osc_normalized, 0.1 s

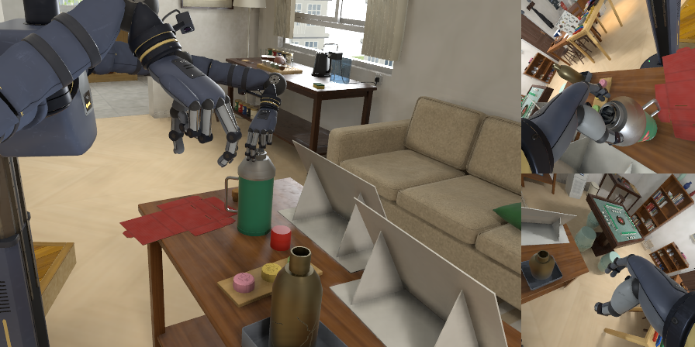R 351 -483 521, -1 0 -100, 79 -61 0, 65, tips 15 7 124, 24 86 126, 6 86 126, -10 40 66, -22 39 60. L 577 198 267, 0 1 -100, 52 86 1, 78, tips 15 0 125, 24 -93 125, 6 -93 125, -10 -40 64, -21 -38 58. Camera 297 -1121 749, 20 90 -38, 98 -20 5

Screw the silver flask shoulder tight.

[0.000, 0.000, 0.000, 0.000, 0.000, 0.000, -0.34, 0.000, 0.000, 0.000, 0.000, 0.000, 0.000, 0.000, 0.000, 0.000, 0.000, 0.000, 0.000, 0.000, 0.000, 0.000, 0.000, 0.000, 0.000, 0.001, 0.000, 0.292, -0.65, 0.000, 0.000, 0.000, 0.000, 0.000, 0.000, 0.000, 0.000, 0.000, 0.000, 0.000, 0.000, -0.003, -0.006, 0.005]
